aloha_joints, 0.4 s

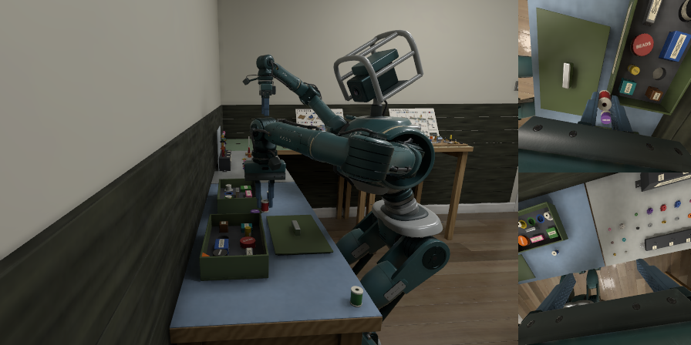R joints 151 54 -117 89 -56 115 -146, 382 -335 319, 0 0 -100, 0 -100 0, 110. L joints 105 50 -94 107 102 -96 146, 433 217 99, -1 1 -100, 100 -1 -1, 22. Torso joints 246. Base. Camera 506 1009 400, -7 -96 -26, -100 7 0
[1.840, 0.881, -1.633, 1.872, 1.778, -1.668, 2.555, 0.20, 2.639, 0.949, -2.036, 1.553, -0.981, 2.016, -2.547, 1.00, 0.246, 0.000, 0.000, 0.000]

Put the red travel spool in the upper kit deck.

[1.822, 0.511, -1.623, 1.528, 1.785, -1.651, 2.601, 0.11, 2.639, 0.950, -2.036, 1.554, -0.980, 2.015, -2.547, 1.00, 0.246, 0.000, 0.000, 0.000]
